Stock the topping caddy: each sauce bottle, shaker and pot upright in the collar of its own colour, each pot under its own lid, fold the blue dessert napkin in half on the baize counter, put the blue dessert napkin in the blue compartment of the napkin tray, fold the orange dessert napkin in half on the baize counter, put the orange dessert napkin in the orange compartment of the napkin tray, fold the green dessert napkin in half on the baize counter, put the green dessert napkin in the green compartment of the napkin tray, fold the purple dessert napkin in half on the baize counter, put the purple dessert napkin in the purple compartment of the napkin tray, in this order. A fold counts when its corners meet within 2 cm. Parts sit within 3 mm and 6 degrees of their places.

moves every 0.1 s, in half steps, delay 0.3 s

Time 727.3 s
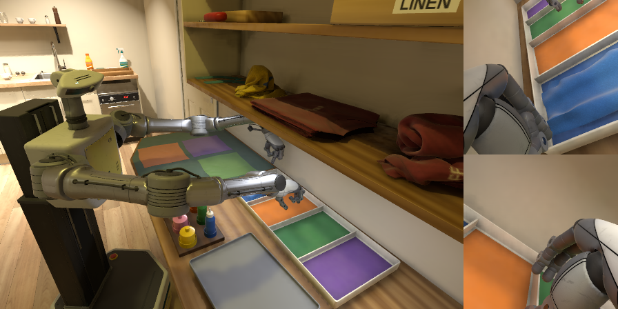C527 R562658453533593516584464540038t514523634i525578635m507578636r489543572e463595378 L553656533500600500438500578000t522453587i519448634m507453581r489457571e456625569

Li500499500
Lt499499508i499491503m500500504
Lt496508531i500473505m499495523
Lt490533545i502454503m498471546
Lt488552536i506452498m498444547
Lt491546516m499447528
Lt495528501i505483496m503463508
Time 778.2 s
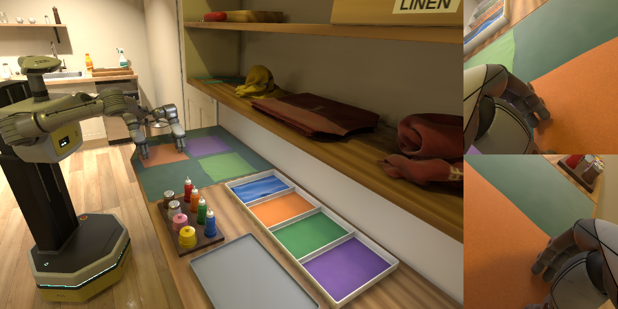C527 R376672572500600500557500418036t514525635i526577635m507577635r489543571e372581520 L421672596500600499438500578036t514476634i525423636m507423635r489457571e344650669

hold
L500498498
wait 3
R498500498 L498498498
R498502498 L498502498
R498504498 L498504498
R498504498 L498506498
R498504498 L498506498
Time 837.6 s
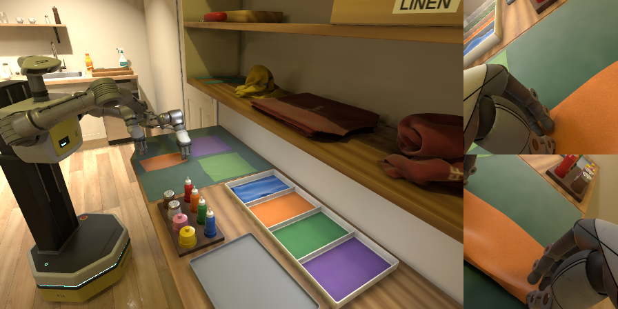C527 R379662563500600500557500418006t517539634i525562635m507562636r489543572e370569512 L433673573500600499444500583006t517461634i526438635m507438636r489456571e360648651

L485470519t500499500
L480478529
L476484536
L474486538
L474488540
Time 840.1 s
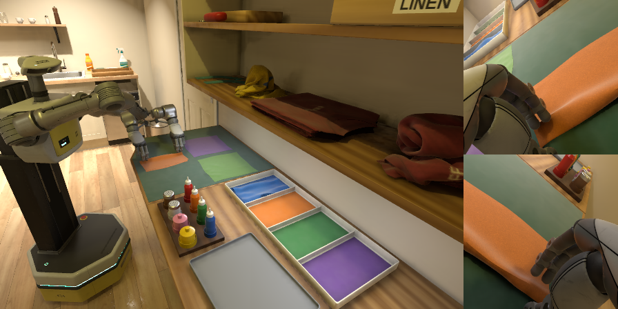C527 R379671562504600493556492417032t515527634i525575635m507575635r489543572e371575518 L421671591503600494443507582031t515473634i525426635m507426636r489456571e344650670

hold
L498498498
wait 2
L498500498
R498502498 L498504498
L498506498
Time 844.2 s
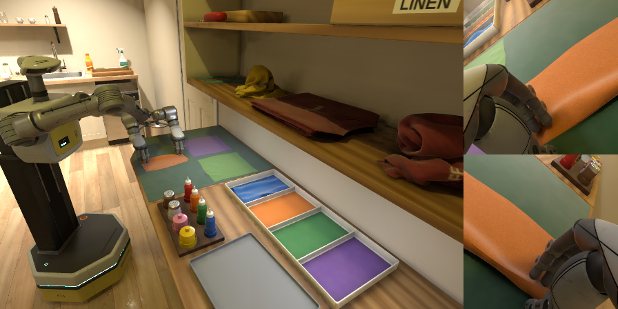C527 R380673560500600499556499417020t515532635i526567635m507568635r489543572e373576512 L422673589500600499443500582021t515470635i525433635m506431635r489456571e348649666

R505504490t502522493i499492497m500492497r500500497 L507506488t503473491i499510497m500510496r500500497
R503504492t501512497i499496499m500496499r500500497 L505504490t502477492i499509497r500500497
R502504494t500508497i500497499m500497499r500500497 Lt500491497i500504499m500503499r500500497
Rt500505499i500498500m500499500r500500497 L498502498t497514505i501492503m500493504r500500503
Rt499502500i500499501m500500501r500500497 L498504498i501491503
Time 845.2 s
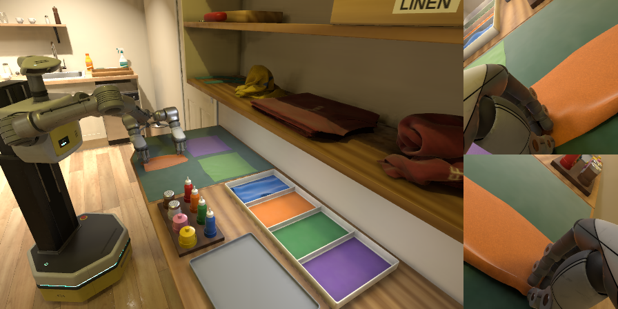C527 R382673558500600499556499417002t517541633i525559634m507561634r489545563e373576510 L424673586500600499443501582006t517460633i525438634m506437634r489456571e350649664

Rt500499500i501501501r500499504 Lt498510501i502489502m500495502
Rt499500500r500499504 Li502489502m500495502
R500504496t500505499i500498500m500498500 Lt499508502i501490503
R502504494t501512496i499496498m500496498r500501499 Lm500495502
R502504494t501515495i499494498m500494498r500500497 Lt499503501
R502502494t501515495r500501497 Lt500502501i501493502
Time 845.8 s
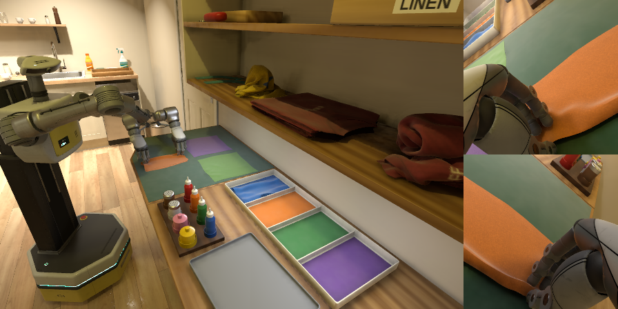C527 R382673558500600499556499417002t517541634i525558634m507561634r489544567e373576510 L424673586500600499443501582018t516468634i526433635m507434635r489456571e350649664

Rt501514495r500501497 Lt500501500i501494501
Rt501514495i499494498m499496498r500501497 Lt500499500m500498501
R500500498t501515495r500501497 Li501495501
R500498498t501515495
Rt501515495i498493498r500501498 Lt500498499i501496501m500499501
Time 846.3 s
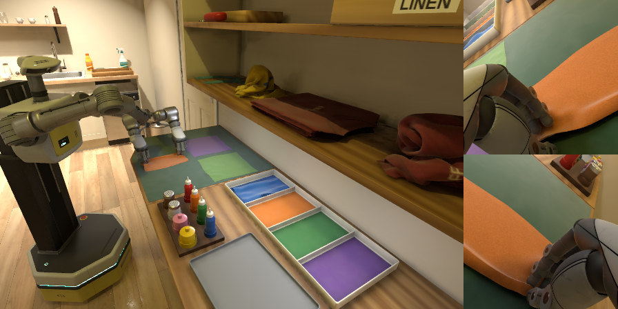C527 R382673557500600499556500417000t517542633i525558634m507558634r489546563e373576509 L424673586500600499443501582020t515468635i526432636m507433636r489456571e350649664

Rt501515494m500495498 Lt501497499i501496501
Rt501515494 Lt501496499i500497501m500499501
Rt501515494i499492497 Lm500499501
Rt501515494 Li500497501
Rt501515494
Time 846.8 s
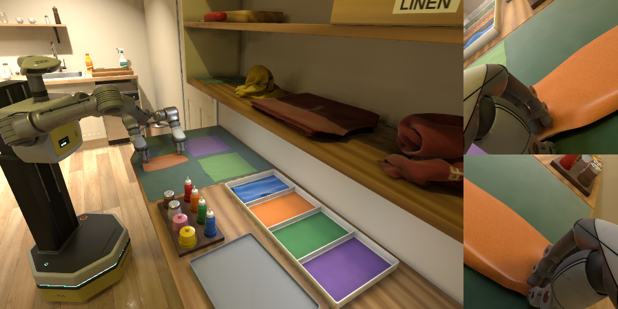C527 R383673557500600499556500417000t517542634i525558635m506558633r489547560e373576509 L424673585500600499443501582016t516466634i526433636m507434635r489456571e350649664

Rt501515494
Rt501515494
R500502498t501515494 Li501497501
Rt501515494 Lm501499501
Rt501515494 Li500498501
Rt501515494
Rt501515494
Rt501515494 L498510500m500499501
Rt501515494
R500498500t501516494 Li500498500m499499501
R498492500t501516494
R496488502t501515494
R494484506t501515494
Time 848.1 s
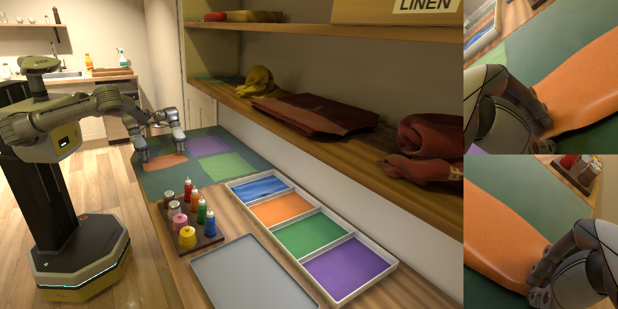C527 R383673557500600499556500417000t517542633i526557635m507558633r489547560e373576509 L424673585500600498443502582014t516464634i526434636m507434635r489456571e350649664

R495482510t501515494
R493480512t501515494
R491480513t501515494 Li501499500
R491482511t501515494
R493488508t501515494 Li501499501m500498502
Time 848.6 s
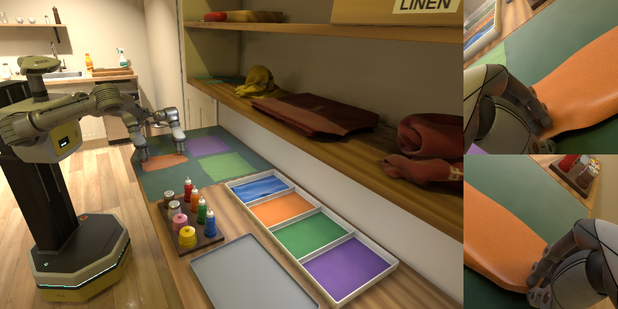C527 R382669560500600499556500417000t517542633i526557635m507558633r489547560e372573510 L424673585500600498444502583014t516464634i525434635m507435635r489456571e350649664

R494494506t501515494
Rt501515494 Li500499501
Rt501515494
Rt501515494 Lm500497501
Rt501515494
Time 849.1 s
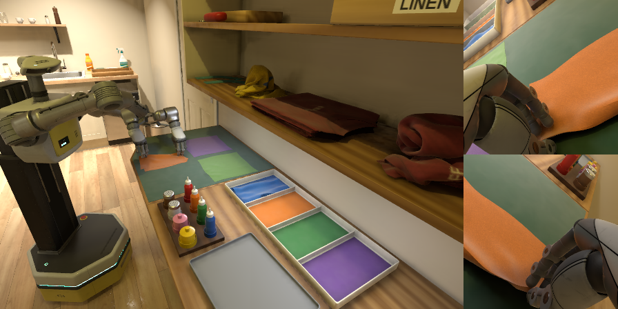C527 R380666562500600499556500417000t517542633i526557635m507558633r489547560e371572512 L424673585500600498443502582014t516464634i526434636m507435635r489456571e350649664

Rt501515494 Li500499500
Rt501515494 Lt500498500i500504500m500503500
Rt501515494 Lt501496500i500506500m500505500
Rt501515494
Rt501515494 L496512502t501496500i499501499m500505500
R498498500t501515494 Lt500497500m500505500
Rt501515494 L496512500t500497500m500505500
Rt501515494 L498512500t501497500m500505500
Rt501515494 L500512498t501496500m500499500
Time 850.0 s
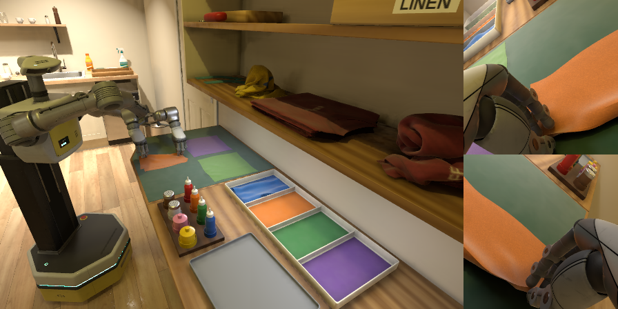C527 R380666562500600499556500417000t517542633i526557635m507558633r489547560e371572512 L424673585500600498443502582005t517459634i526436636m507441635r489456571e350649664

Rt501515494 Lt501495500m500499500
Rt501515494 L498510500t501494500
Rt501515494 Lt501494500
Rt501515494 L500508498t501493499
Rt501515494 Lt501493498i500502500m500503499
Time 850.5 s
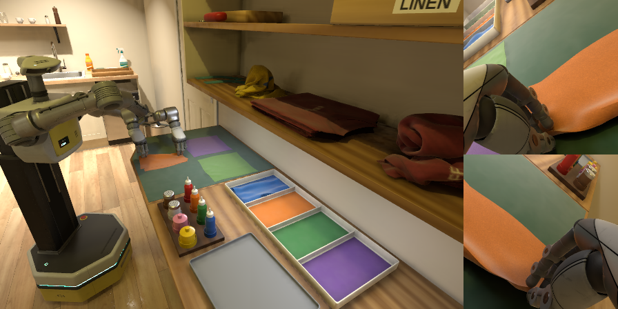C527 R380666562500600499557499417000t517543633i526557635m507558633r489547560e371572512 L424673585500600499443501582002t517458635i525436635m507441635r489456571e350649663

Rt501515494 Lt502486495i499505499m500506498r500500498
Rt501515494 Lt502480492i499508497m499509496r500500497
Rt501515494 L498506498t502480492i499508497m499509496r500500497
Rt501515494 Lt502480492r500500497
Rt501515494 Lt502481492i499506498r500500497
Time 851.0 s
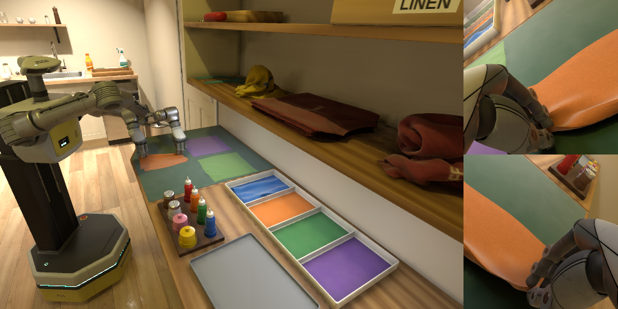C527 R380666562500600499556500417000t517543633i526557635m507558633r489547560e371572512 L424673585500600499443500582000t518455635i525439635m507442635r489456570e351649663

Rt501515494 Lt502481492r500500497
Rt501515494 Lt502481493r500500497
R498502498t501515494 Lt502481493r500499497
R500504496t501515494 L498504498t502481493r500499497
R500510496t501515494 L496500500t502481493r500499497
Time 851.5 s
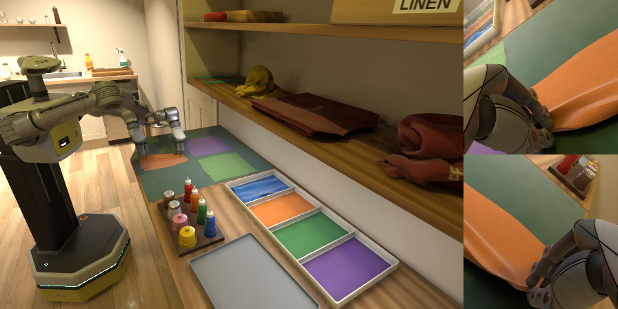C527 R380666562500600499556500417000t517543633i526557635m507558633r489547560e371572512 L424673585500600499443500582000t518455635i525440634m507443635r489456565e351649663

R500514496t501515494 L496498502t502481493r500499498
R498516498t501515494 L496494504t502481493
R498514496t501515494 L496490504t502481493r500498499
R500512496500498500500t501515494 L496490502t502482493
R500506498t501515494 L496494500t502482493
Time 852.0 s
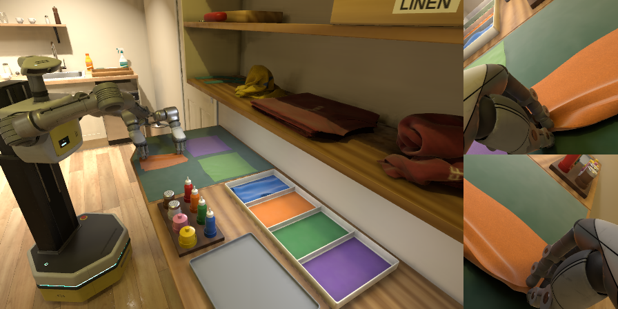C527 R380669562500600499556500417000t517543633i526557635m507558633r489547560e372574512 L424673586500600499443500582000t518454635i525440635m507442635r489455561e350648664

Rt501515495 L496496500t502482493
Rt501515495 Lt502482493
R498500498t501515495 Lt502482493
Rt501515494 Lt502482493
Rt501515494m500495498 Lt502482493
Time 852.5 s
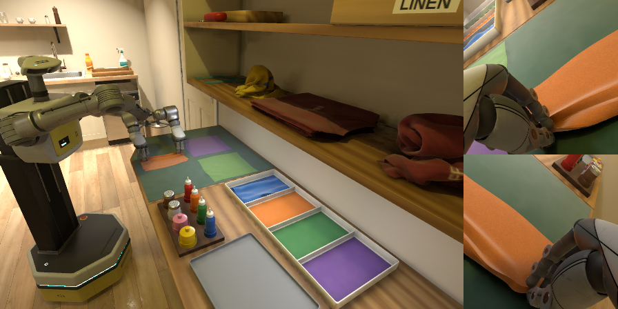C527 R381671562500600499557500418000t517543634i526558635m507558634r489547560e372575512 L423671586500600499443501582000t518454635i525439635m507442635r489453560e350648664

Rt501515494 Lt502482493
Rt501512496i498495498m500497499r500500501 Lt502482493
R498498498502502500500t499499499i499505500m500506501r500498505 L498498500t502482493
R498498500502504500500t497486500i500515500m500516501r501496508 Lt502482493
R496496500504504502500t497480501i500515500m500519501r500498507 L496496502498500498500t502482493
R496496502504504502500i500515500r500499506 L496494502t502482493
R494494502504504502500r500500504 L494494502t502482493
R494492504 L494494502t502482493
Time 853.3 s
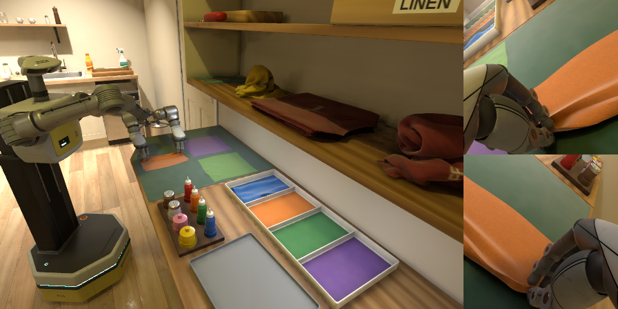C527 R380671562499600500556501417014t516537633i526567635m507568635r489543566e372575512 L423671587500600499443501582000t518454635i525439635m507442635r489453560e349648665

R494492506502502500500 L496494502t502482493
R493492508 L496494502t502482493
R493492508 L496494504t502482493
R492492506 Lt502482493
R494494504 Lt502482493
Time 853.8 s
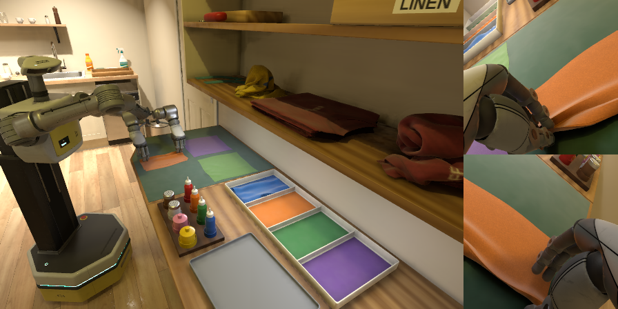C527 R379670563498600503553503416038t514523634i525578635m507578635r489543571e372575512 L423670588500600498443502582000t518454635i525439635m507442635r489453560e349648666

Lt502482493
R498498500 Lt502482493
Lt502482493
Lt502482493
Lt502482493
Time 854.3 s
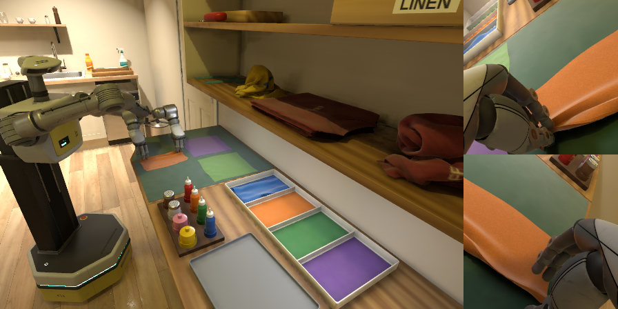C527 R378669565498600503553503416038t514523634i525578635m507578635r489543571e372574513 L422670588500600498443502582000t518454635i525439635m507442635r489453560e348647666

Lt502482493
Lt502482493
R496498496 Lt502482493
Lt502482493
Lt502482493
Lt502482493
Lt502482493
R498498500 Lt502482493
R496498502 Lt502482493
R494498506 Lt502482493
R493498510498502500500 Lt502482493
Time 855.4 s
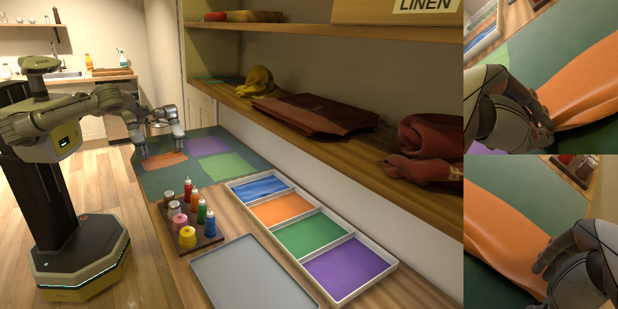C527 R378668565498600503553503416038t514523634i525578635m507578635r489543571e372574513 L422670588500600498443502582000t518454635i525439635m507442635r489453560e348647666

R491500515 Lt502482493
R491506513 Lt502482493
R495510508 Lt502482493
R498512502 L498496498t502482493
R498512498 Lt502482493
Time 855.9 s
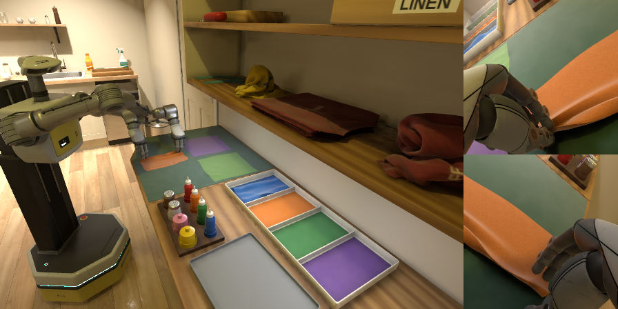C527 R377669568498600502553503415038t514523634i525578635m507578635r489543571e371575517 L422670588500600498443502582000t518454635i525439635m507442635r489453560e348647666

R498510496 Lt502482493
R498506498 Lt502482493
Lt502482493
Lt502482493
R498500498m500500501 Lt502482493
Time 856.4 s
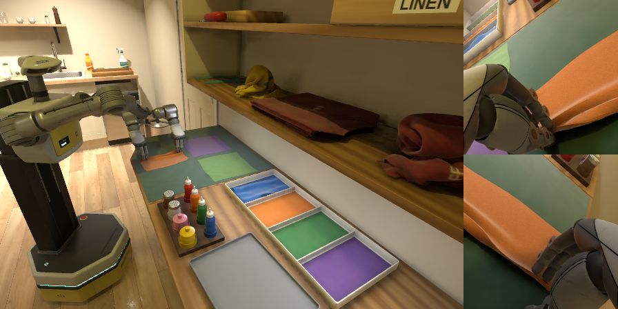C527 R377672568498600502553503415038t514523634i525578635m507578635r489543571e371577518 L422670588500600498443502582000t518454635i525439635m507442635r489453560e348647666

Lt502482493
Lt502482493
R498500498 Lt502482493
R498502498 Lt502482493
R498502498 Lt502482493
R498502498 Lt502482493
Rm499501500 Lt502482493
R498502498 Lt502482493
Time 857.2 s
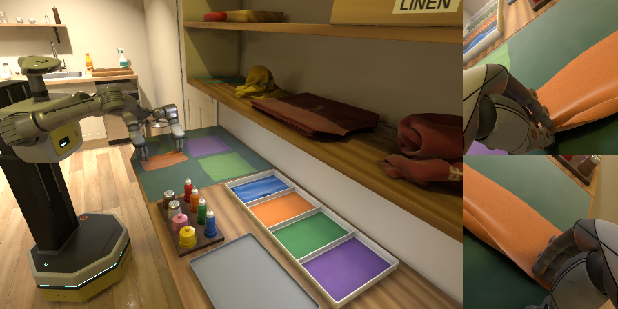C527 R377673569498600502553502415038t514523634i525578635m507577635r489543571e372578518 L422670588500600498443502582000t518454635i525439635m507442635r489453560e348647666

R502502494500502500500m500502501 Lt502482493
R503502490i500500501m500502501 Lt502482493
R505502484500500500500 Lt502482493
R507502480i501501501m500504501 Lt502482493
R511502477i501503501 Lt502482493
R510502475i501504501m500504501 Lt502482493
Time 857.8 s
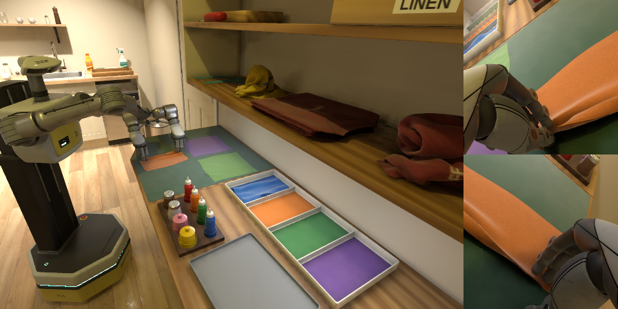C527 R377673567498600501552502415036t514523634i525575635m506576635r489543571e372578517 L422670588500600498443502582000t518454635i525439635m507442635r489453560e348647666

R510504475i501505501m500504501 Lt502482493
R509504477m501504501 Lt502482493
R509502479i500506501 Lt502482493
R507502484i500507501 Lt502482493
R503504490i500507501 Lt502482493
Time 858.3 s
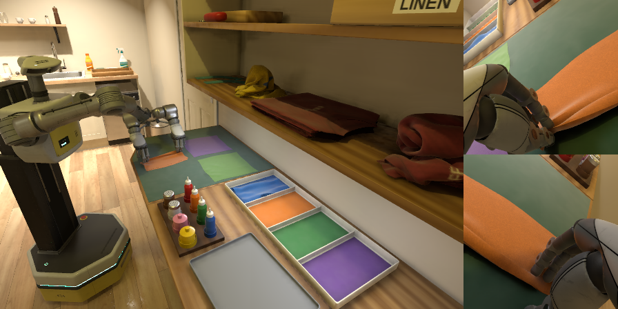C527 R380673562499600501552502415036t514523634i526574635m507577635r489543571e373577512 L422670588500600498443502582000t518454635i525439635m507442635r489453560e348647666

R500504494i501507501 Lt502482493
Rm500503502 Lt502482493
Ri501507501 Lt502482493
Lt502482493
Lt502482493
Rm499504501 Lt502482493
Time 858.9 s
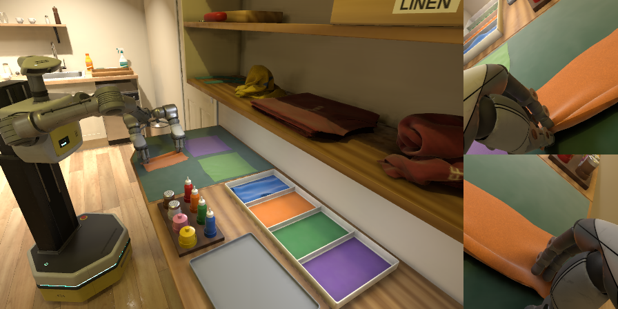C527 R381673561499600501553502415038t514523634i526577636m507578635r489543571e373577511 L422670588500600498443502582000t518454635i525439635m507442635r489453560e348647666

Lt502482493
Lt502482493
Lt502482493
Ri500505500m500503501 Lt502482493
R500504494500500500500t501503500i500499500m500499501 Lt502482493
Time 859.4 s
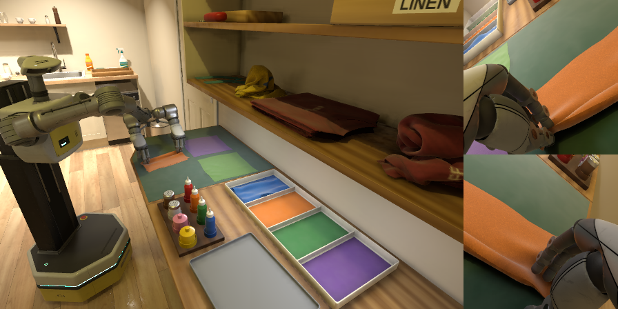C527 R381673561499600501553502415039t514523634i526578636m506578635r489543571e373577511 L422670588500600498443502582000t518454635i525439635m507442635r489453560e348647666

R501502492498498498500t501507500i500494500m500494500 Lt502482493
R501502490498498498500t502509500i500490500m500491500 Lt502482493
R501502490t501505500i500490500m500495500 Lt502482493
R501502490t501504500i500495500m500495500 Lt502482493
R501502492t501503500i500495500m500495500 Lt502482493
R501502492t501504500 Lt502482493
R500502494500500500500t500506498i499496499m500498499 Lt502482493
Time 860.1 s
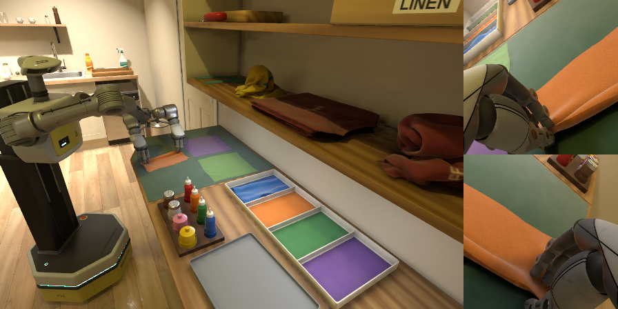C527 R382673559500600500553500415022t515531634i526569636m507570635r489543571e373576510 L422670588500600498443502582000t518454635i525439635m507442635r489453560e348647666

R500502496t501515495i499491497m500494497r500500497 Lt502482493
R498502496t502519494i498490497m500492497 Lt502482493
Rt501513496i499493498m500494498r500500497 Lt502482493
R498500498t500506498r500500497 L498498498t502482493
Rt499503499i500497499m500500501r500500497 Lt502482493
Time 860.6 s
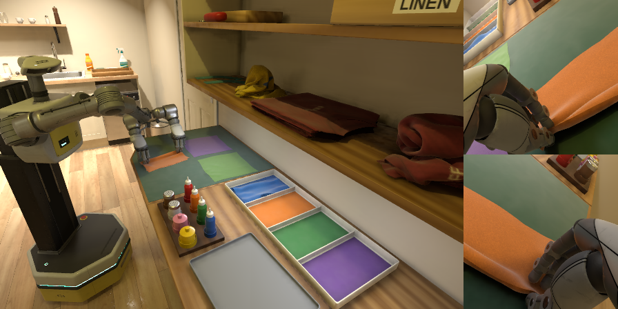C527 R383673558500600499554500416002t518543632i525561634m507563633r489543570e373576509 L422670588500600498443502582000t518454635i525439635m507442635r489453560e348647666

Rt499500500i500499500m500501501r500500497 Lt502482493
Rt499497501m500502501r500501497 Lt502482493
Rt499496502i500500501m500502501 Lt502482493
Rt499496502i500501501m500502501r500502499 Lt502482493
Rt499497501r500501501 Lt502482493
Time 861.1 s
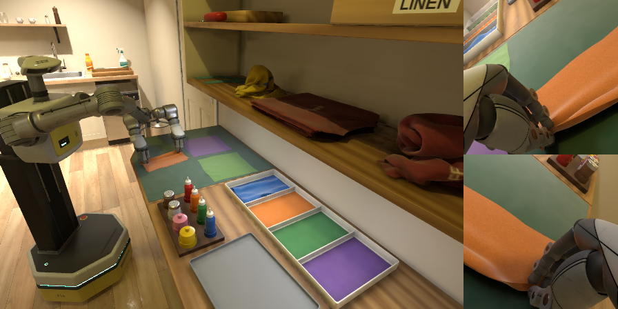C527 R383673558500600500553500415000t518544632i525560634m507560633r490543565e373576509 L422670588500600498443502582000t518454635i525439635m507442635r489453560e348647666

Rt499500500i500500501r500500503 Lt502482493
R500502496t500506498i500498499m500498499 Lt502482493
R500502494t501512496i499495498m500495498r499500500 Lt502482493
Rt501513495i499494498m500494498r500501497 Lt502482493
R500500496t501512496 Lt502482493
Rt501512496r500501497 Lt502482493
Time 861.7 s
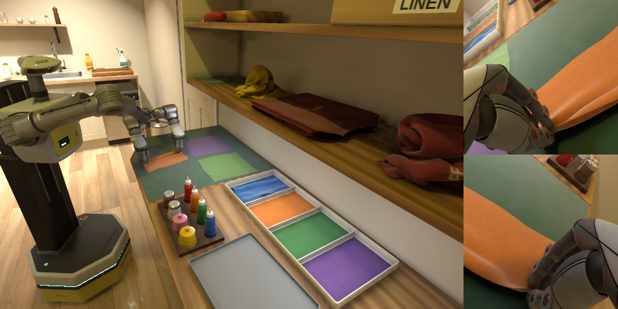C527 R383673557500600500553500415001t517542633i525558634m507561634r489545566e374576509 L422670588500600498443502582000t518454635i525439635m507442635r489453560e348647666

R498498496t501512496m499497499r500501497 Lt502482493
Rt501513496i499494498m499496499 Lt502482493
R498496498t501512496 Lt502482493
Rt501513496i499493498 Lt502482493
Rt501513495i499492497m500496498 Lt502482493
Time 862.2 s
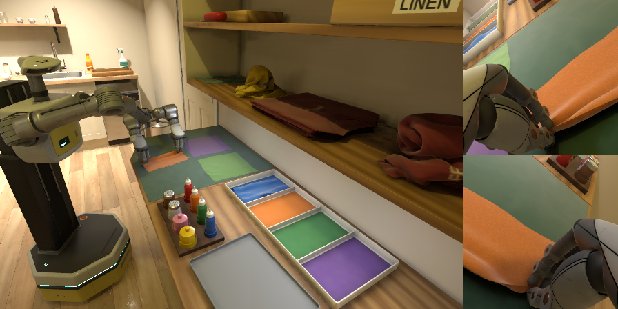C527 R383673557500600500553500415000t518544633i525558635m506558633r489546561e374576509 L422670588500600498443502582000t518454635i525439635m507442635r489453560e348647666

Rt501513495 Lt502482493
Rt501513495m500495498 Lt502482493
Rt501513495 Lt502482493
Rt501513495 Lt502482493
Rt501513495 Lt502482493
R496494500t501513495i498492497 L498496500t502482493
R494490502t501513495 L496492502t502482493
R492486506t501513495 L494490504t502482493
R493484510t501513495 L494490506t502482493
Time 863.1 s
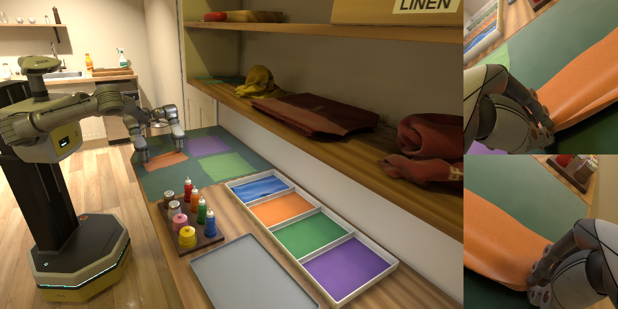C527 R383673557500600500553500415000t518544633i526558635m506557634r489547560e373576509 L422670588500600498443502582000t518454635i525439635m507442635r489453560e348647667

R491484515500498500500t501513495 L493492508t502482493
R489484517498498498500t501513495 L491492511t502482493
R487486519t501513495 L491490513t502482493
R487490519498500498500t501513495 L491490515498498498500t502482493
R485492519498498498500t501513495 L491492515t502482493
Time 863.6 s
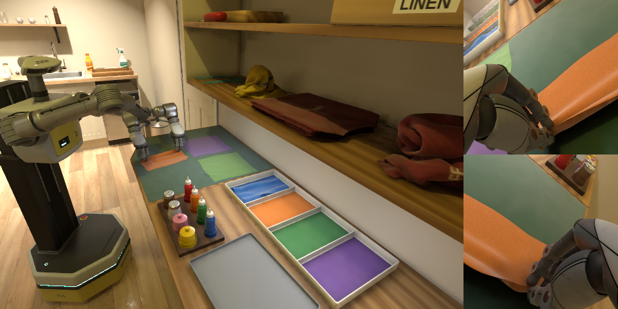C527 R381669560500600499554499416000t518544633i526558635m506557634r489547560e372574512 L421668590501600498443502582000t518454635i525439635m507442635r489453560e347646669

R485490521498498498500t501513495 L491492513498500498500t502482493
R485490523498500498500t501513495 L491492513t502482493
R485492523498500498500t501513495 L489492513t502482493
R487492519498498498500t501513495 L491494511498500500500t502482493
R489492515t501513495 L493494508t502482493
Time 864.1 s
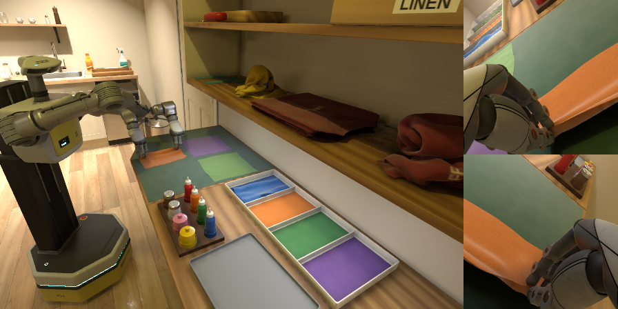C527 R378667566502600497555497416000t518544633i526558635m506557634r489547560e370573518 L419666594502600497443504582000t518454635i525439635m507442635r489453560e344645672

R493492508t501513495 L492496506t502482493
R494494504t501513495 L494496504500500498500t502482493
R494498502500500498500t501513495 Lt502482493
Rt501513495 L498496500t502482493
Rt501513495 Lt502482493
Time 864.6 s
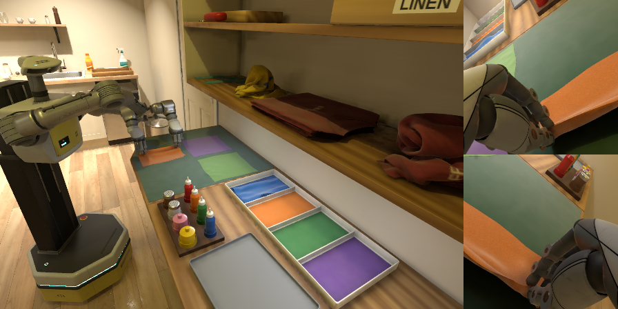C527 R376665570502600495555495417000t518544633i526558635m506557634r489547560e368573522 L418665597502600496443505582000t518454635i525439635m507442635r489453560e341645674

Rt501513495 Lt502482493
Rt501513495 Lt502482493
R498496498t501513495 Lt502482493
R500486496496500500500t501513495 L500488494498500498500t502482493
R503474492494500496500t501513495 L503474492494500496500t502482493
R507460488492500495500t501513495 L507458488490498495500t502482493
